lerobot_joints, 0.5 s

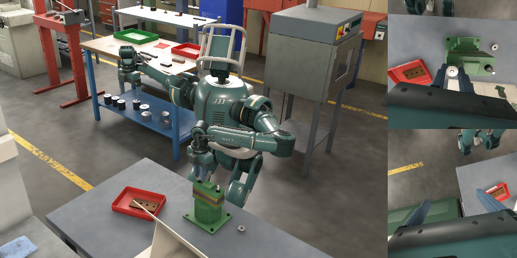R joints 149 71 -110 114 -57 115 -132, 308 -330 1165, 0 0 -100, 0 100 0, 110. L joints 103 49 -93 114 101 -93 55, 406 187 997, -1 0 -100, 18 98 0, 28. Torso joints 362. Base. Camera 1288 913 1867, -66 -57 -50, -65 76 0
{"right_j1.pos": 149.4, "right_j2.pos": 71.1, "right_j3.pos": -109.8, "right_j4.pos": 114.4, "right_j5.pos": -56.5, "right_j6.pos": 115.2, "right_j7.pos": -132.4, "right_grip.pos": 100, "left_j1.pos": 103.3, "left_j2.pos": 48.7, "left_j3.pos": -93.1, "left_j4.pos": 113.8, "left_j5.pos": 101.0, "left_j6.pos": -93.2, "left_j7.pos": 54.8, "left_grip.pos": 26, "t1.pos": 361.7, "forward.pos": 0.0, "left.pos": 0.0, "turn_left.pos": 0.0}

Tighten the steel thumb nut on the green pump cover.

{"right_j1.pos": 149.3, "right_j2.pos": 71.4, "right_j3.pos": -109.9, "right_j4.pos": 114.5, "right_j5.pos": -56.7, "right_j6.pos": 115.1, "right_j7.pos": -132.5, "right_grip.pos": 100, "left_j1.pos": 100.4, "left_j2.pos": 48.4, "left_j3.pos": -89.9, "left_j4.pos": 113.3, "left_j5.pos": 100.0, "left_j6.pos": -94.6, "left_j7.pos": -10.5, "left_grip.pos": 0, "t1.pos": 362.9, "forward.pos": 0.1, "left.pos": -0.1, "turn_left.pos": 0.0}
